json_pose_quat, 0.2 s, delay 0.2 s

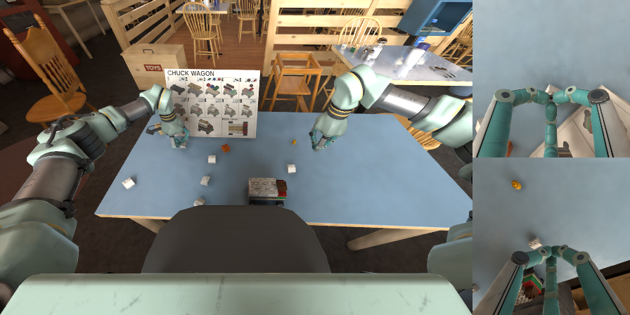R 496 -302 848, 0 0 -100, -85 -53 0, 0, tips 0 -6 146, 5 3 146, -5 3 146. L 614 265 744, 0 0 -100, 49 87 0, 8, tips 0 12 131, 10 -6 131, -10 -6 131. Base. Head 0 52. Camera 102 -1 1288, 62 0 -79, 0 -100 0
{"right": {"position": [0.496, -0.302, 0.848], "rotation": [0.000, -0.873, 0.487, 0.001], "gripper": 0.000, "thumb": [0.000, -0.006, 0.146], "index": [0.005, 0.003, 0.146], "middle": [-0.005, 0.003, 0.146]}, "left": {"position": [0.614, 0.265, 0.744], "rotation": [0.003, 0.256, 0.967, -0.001], "gripper": 0.008, "thumb": [0.000, 0.012, 0.131], "index": [0.010, -0.006, 0.131], "middle": [-0.010, -0.006, 0.131]}, "base": [0.000, 0.000, 0.000], "head": [-0.001, 0.901]}

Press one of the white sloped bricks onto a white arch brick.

{"right": {"gripper": 0.035, "thumb": [0.000, 0.019, 0.129], "index": [-0.024, -0.014, 0.120], "middle": [0.025, -0.014, 0.120]}, "left": {"position": [0.616, 0.265, 0.743], "rotation": [0.002, 0.190, 0.982, -0.001], "gripper": 0.009, "thumb": [0.000, 0.013, 0.133], "index": [0.011, -0.007, 0.133], "middle": [-0.011, -0.006, 0.133]}, "head": [0.002, 0.900]}
